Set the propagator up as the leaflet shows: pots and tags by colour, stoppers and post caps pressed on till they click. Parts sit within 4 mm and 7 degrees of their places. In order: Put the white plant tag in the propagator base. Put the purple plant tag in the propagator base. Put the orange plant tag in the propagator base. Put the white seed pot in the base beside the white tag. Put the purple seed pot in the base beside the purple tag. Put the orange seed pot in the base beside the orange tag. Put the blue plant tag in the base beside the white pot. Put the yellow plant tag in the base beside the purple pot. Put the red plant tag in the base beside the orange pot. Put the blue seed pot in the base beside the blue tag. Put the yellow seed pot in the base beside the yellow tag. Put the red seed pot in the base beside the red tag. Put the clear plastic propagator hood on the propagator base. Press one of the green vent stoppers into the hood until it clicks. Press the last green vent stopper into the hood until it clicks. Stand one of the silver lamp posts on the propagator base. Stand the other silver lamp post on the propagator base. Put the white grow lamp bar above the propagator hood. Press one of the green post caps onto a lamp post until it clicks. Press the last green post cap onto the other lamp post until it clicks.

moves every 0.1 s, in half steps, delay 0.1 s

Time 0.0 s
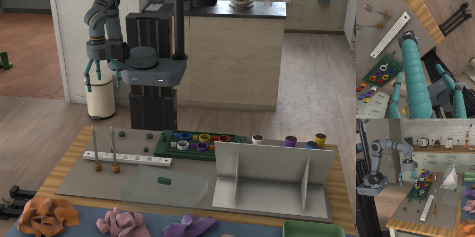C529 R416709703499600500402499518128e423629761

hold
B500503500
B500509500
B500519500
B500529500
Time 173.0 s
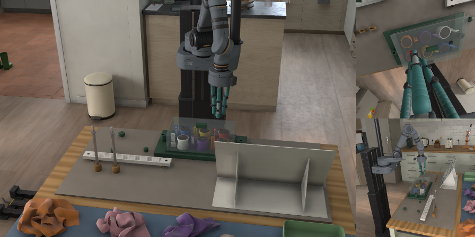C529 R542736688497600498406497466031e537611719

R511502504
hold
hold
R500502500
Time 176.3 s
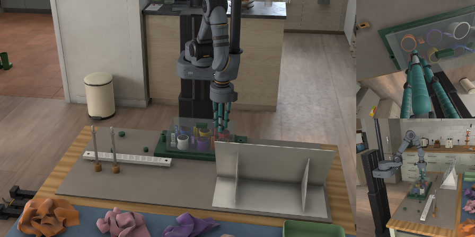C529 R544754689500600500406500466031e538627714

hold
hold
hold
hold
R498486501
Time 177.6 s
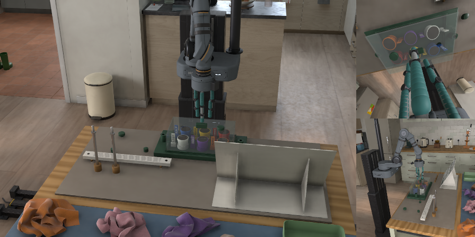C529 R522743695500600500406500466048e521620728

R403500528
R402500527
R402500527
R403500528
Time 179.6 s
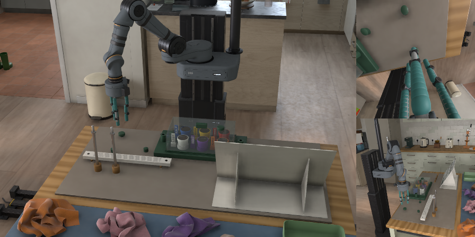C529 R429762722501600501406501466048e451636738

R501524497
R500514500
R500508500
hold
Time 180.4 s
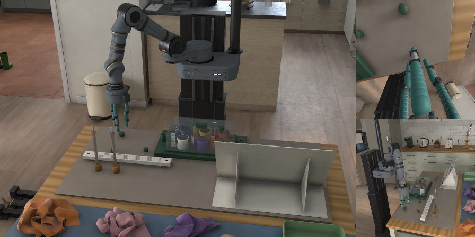C529 R429769722500600500406500466048e448641735

R503520507
R502530504
R500534500
R500530500
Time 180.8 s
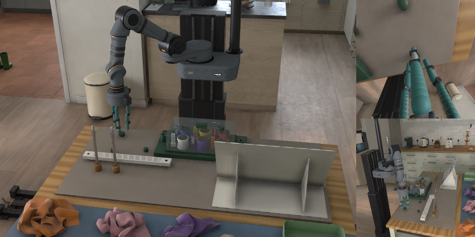C529 R430774723500600500406500466048e446644734

R500520500
R500514500
R500508500
R500504500
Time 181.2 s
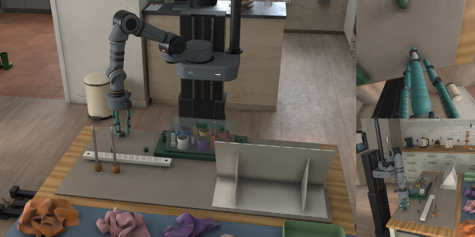C529 R430779723500600500406500466048e444648732

R499502498
hold
R500500500
R500500500500500500476
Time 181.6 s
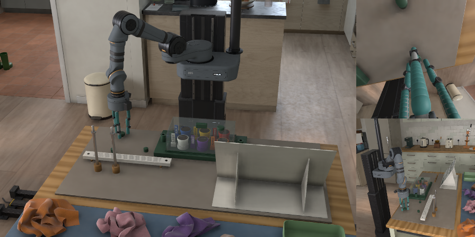C529 R430779723500600500406500466048e444648732

hold
hold
hold
hold
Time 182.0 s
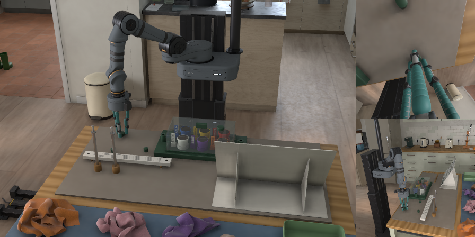C529 R430779723500600500406500466032e444648732

hold
hold
R500500500500500500504
hold
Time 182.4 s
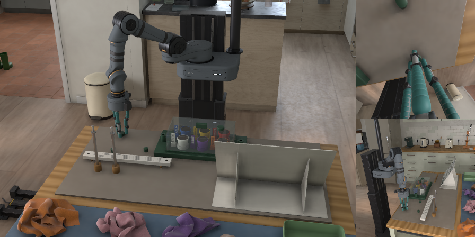C529 R430779723500600500406500466031e444648732

hold
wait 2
R500484500
R502466499
R512446497
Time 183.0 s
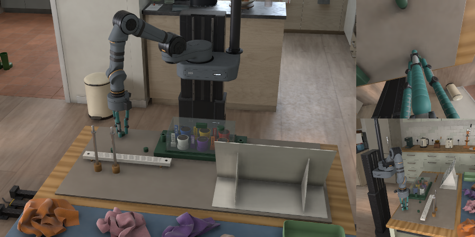C529 R430778723500600500406500466031e444647733

R522434495
R536432488
R553436481
R569446473
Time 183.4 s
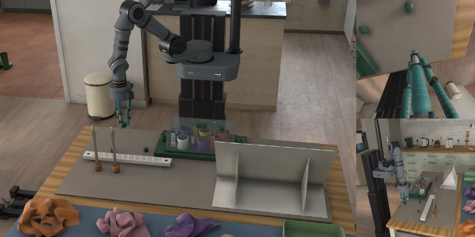C529 R434764721499600500406499466031e453636736

R581456470
R589466469
R593474467
R594480466
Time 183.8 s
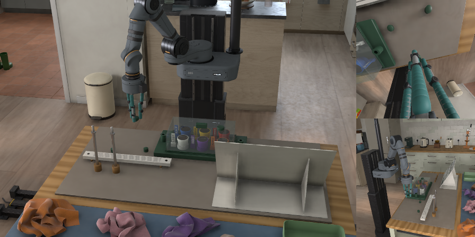C529 R451754715499600500406499466031e470627734

R594484464
R592486465
R593486467
R594486466
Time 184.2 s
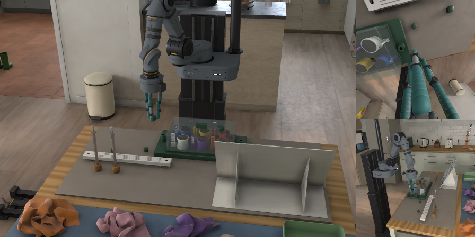C529 R471750707499600500406499466031e486623730

R594486464
R591490468
R581494470
R562502476
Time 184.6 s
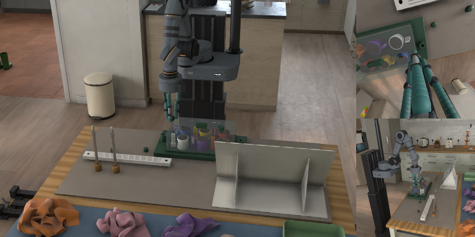C529 R492747700499600500406499466031e501621727

R542510486
R521516493
R505516498
R498512501
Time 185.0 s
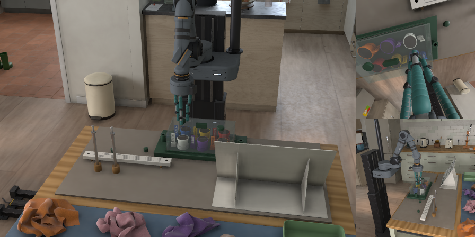C529 R502749696499600500406500466031e507622723

R497506499
hold
R500502500
hold
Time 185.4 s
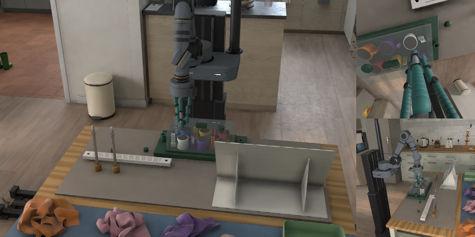C529 R502750696500600500406500466031e507623721

hold
hold
R500502500
R500504500
R500504500
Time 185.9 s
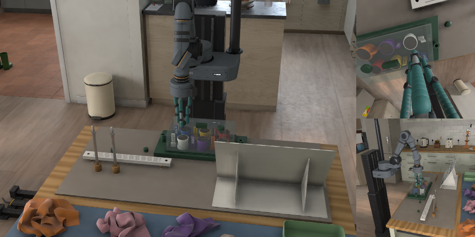C529 R502751696500600500406500466031e507623721

R501504502
R501504502
R500504500
R499506498
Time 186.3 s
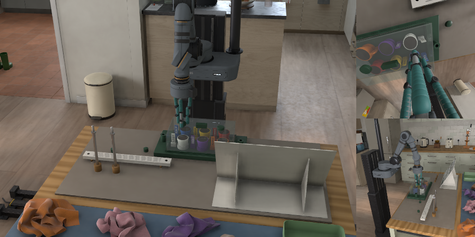C529 R502752697500600500406500466031e507624720

R499510498
R500512500
R501508502
R500500500
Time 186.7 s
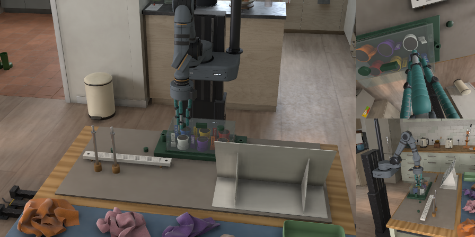C529 R502754697500600500406500466031e506625718

hold
hold
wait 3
R500500500500500500514
R500500500500500500509
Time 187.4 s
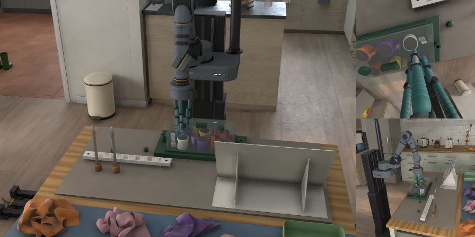C529 R502754696500600500406500466031e506625718

hold
hold
hold
hold
R498484496
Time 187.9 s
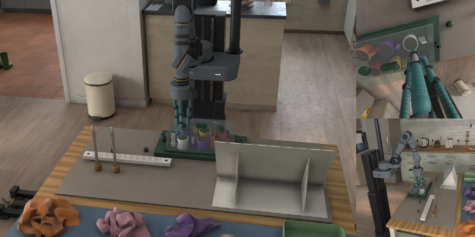C529 R502754696500600500406500466040e506625718

R497470488500500500494
R490458469
R484452446
R479450428
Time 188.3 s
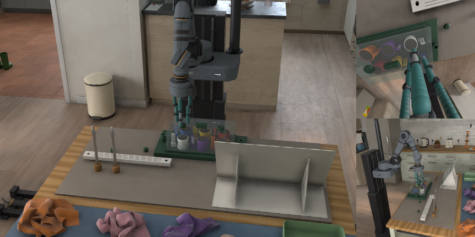C529 R501748693500600500406500466037e507623722

R474448417
R472448414
R472448414
R472448414
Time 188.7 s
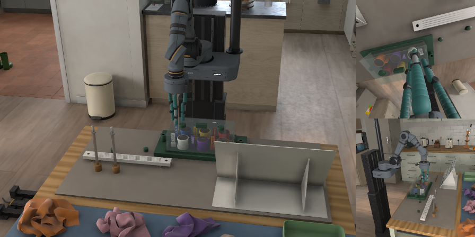C529 R496736676500600500406500466034e505624720

R471450412
R470452410
R471456412
R475466419
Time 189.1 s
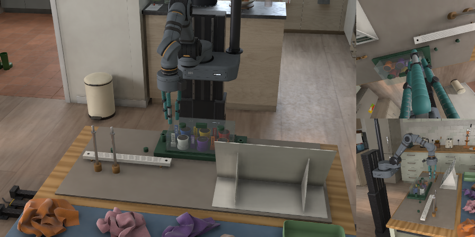C529 R489725657500600501406500466034e502631711

R478478431
R483496448
R490510463497500499500
R495510478
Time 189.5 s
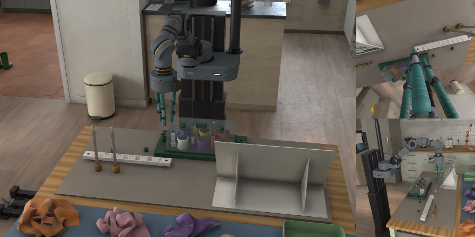C529 R485719643500600501406500466034e499642699

hold
hold
hold
B500497500
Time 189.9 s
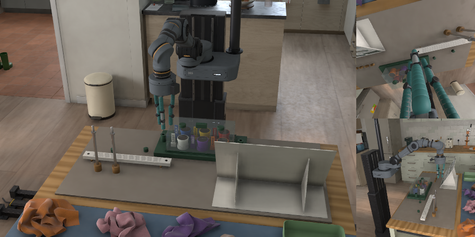C529 R484721640500600500406500466034e498645697

B500487500
B500474500
B500461500
B500450500
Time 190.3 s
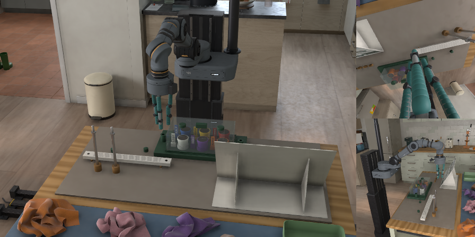C529 R480721641500600500406500466034e493645698

B501443500
B501440500
B500440499
B500444499
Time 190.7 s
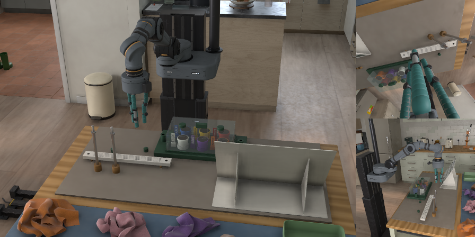C529 R455721645500600500406500466034e469645702

B500451500
B500461500
B500473500
B500487500
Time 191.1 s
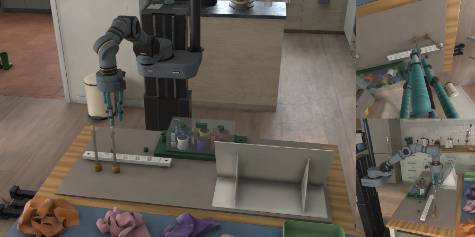C529 R432721650501600500406501466034e447645707

hold
hold
hold
hold
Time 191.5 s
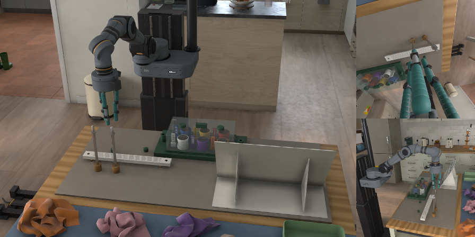C529 R430721650500600500406500466034e444645707

hold
hold
hold
hold
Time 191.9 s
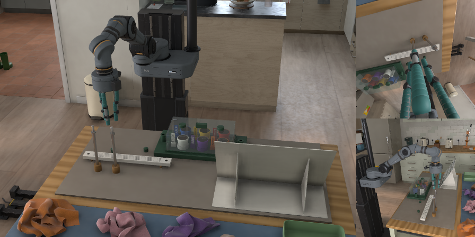C529 R429721650500600500406500466034e444645707

hold
R500504500
R503524501
R505546502
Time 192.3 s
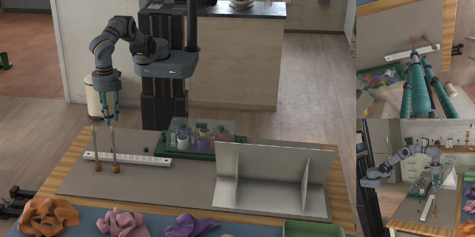C529 R430721650500600500406500466034e444645707

R503548501
R500538500
R500526500500500500500
R500516500
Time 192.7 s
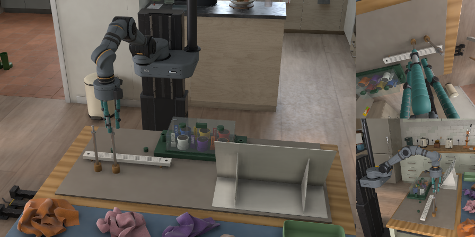C529 R430731650500600500406500466034e444646707

R502510499
R500506500
R500502500
hold
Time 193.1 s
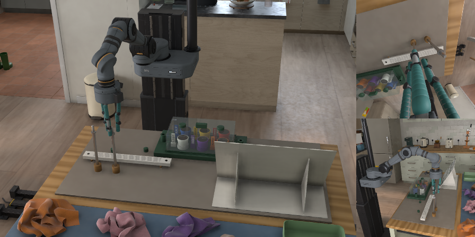C529 R430733650500600500406500466034e444647706

R500500500500500500466
hold
hold
hold
hold
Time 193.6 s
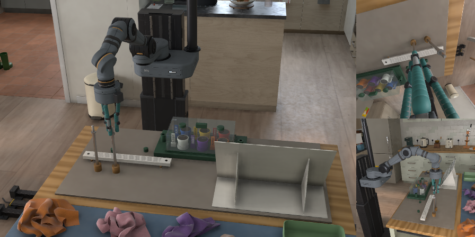C529 R430733650500600500406500466023e444647706

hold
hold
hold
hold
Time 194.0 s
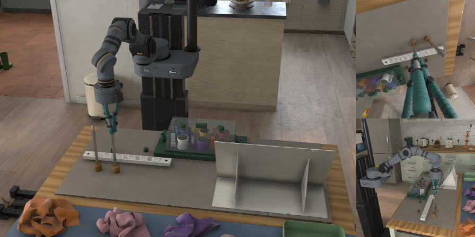C529 R430733650500600500406500466009e444647706

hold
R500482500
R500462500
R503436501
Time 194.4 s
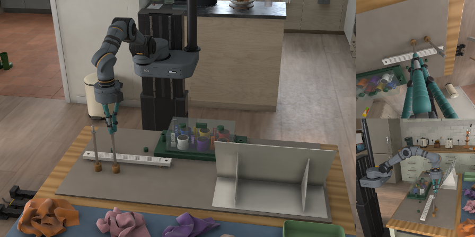C529 R430732650500600500406500466009e444647706

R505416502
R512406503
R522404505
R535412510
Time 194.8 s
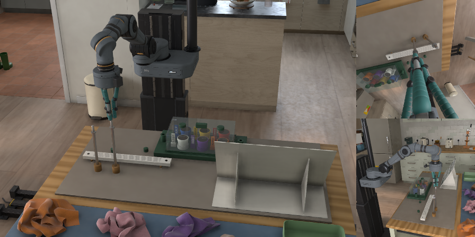C529 R432715650500600499406500466011e445644708

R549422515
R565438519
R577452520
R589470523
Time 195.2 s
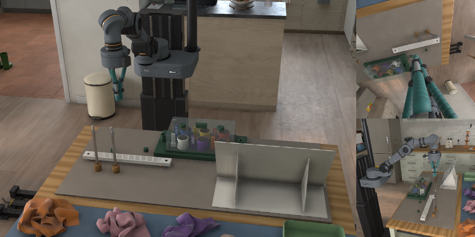C529 R442697653500600499406500466002e452641709

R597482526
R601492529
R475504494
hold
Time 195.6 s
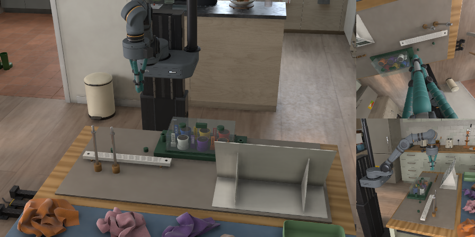C529 R463692658500600500406500466002e464633716

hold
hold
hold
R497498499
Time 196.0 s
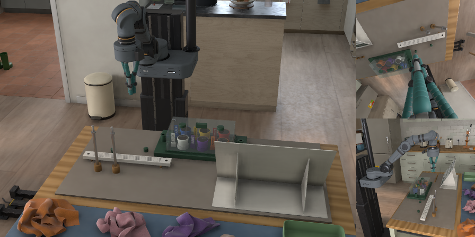C529 R453693656501600500406501466002e458637712

R474508492
R457524488
R452538486498500501532
R448552486
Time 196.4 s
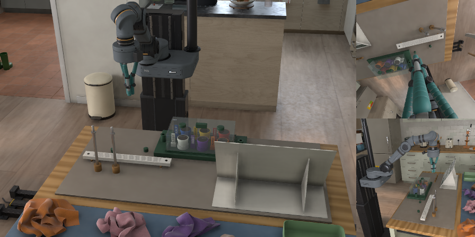C529 R449695655500600501406500466002e456638710

R444560483
R439564481
R444562483
R460552489
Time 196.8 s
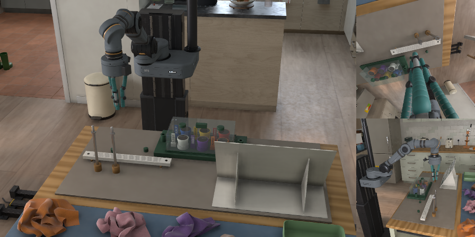C529 R437708652499600500406499466022e449642709

R477542493
R489530496
R497522497
R499514498
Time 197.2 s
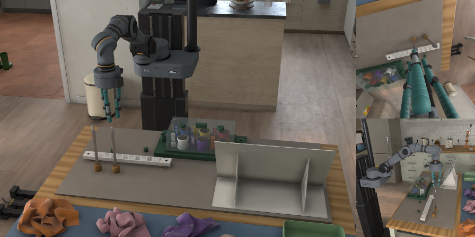C529 R431718650499600500406499466034e445645707

R500506500
R500502500
hold
hold
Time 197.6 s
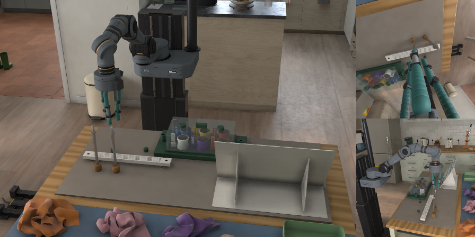C529 R431720650499600499406499466034e445644708

R496504502
R495510502
R496526502
R498542501
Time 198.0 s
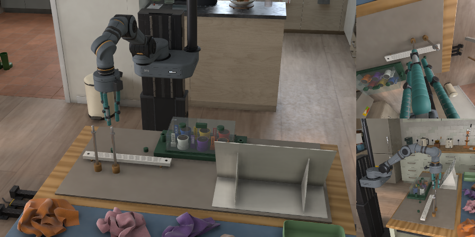C529 R430722650499600499406499466034e445644708

R499546498
R499540498
R500528500499500498500
R498518501
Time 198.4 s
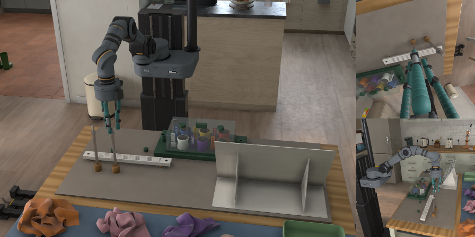C529 R430731650500600500406500466034e444646707

R498510501
R500506500
hold
hold
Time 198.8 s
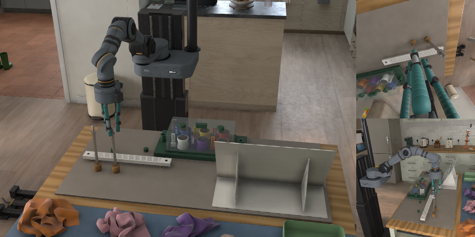C529 R430733650500600499406500466034e444646707

R500500500500500500466
hold
hold
hold
hold
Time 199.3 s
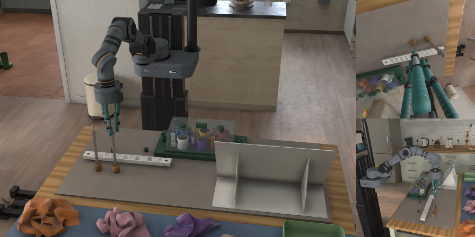C529 R430733650500600499406500466023e444647706

hold
hold
hold
hold
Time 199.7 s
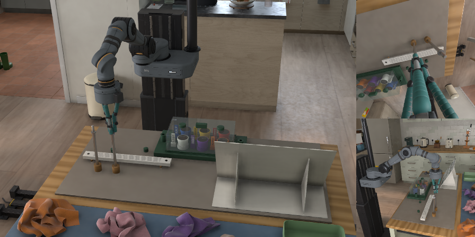C529 R430733650500600499406500466009e444647706

hold
R500492500
R500484500
R500474500
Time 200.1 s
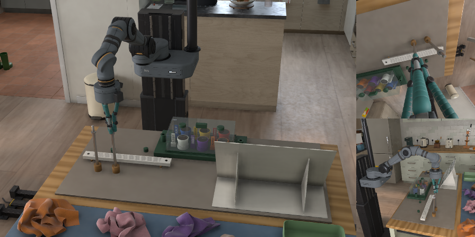C529 R430732650500600499406500466009e444646707

R500462500
R501446502
R503430501
R511414504
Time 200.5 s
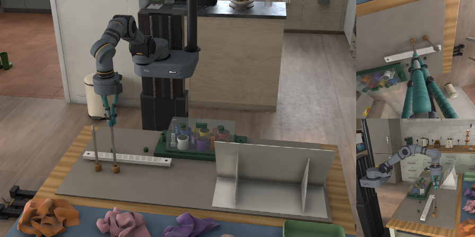C529 R430722650500600499406500466009e444645708

R522408505
R537416510
R550430513
R566444516
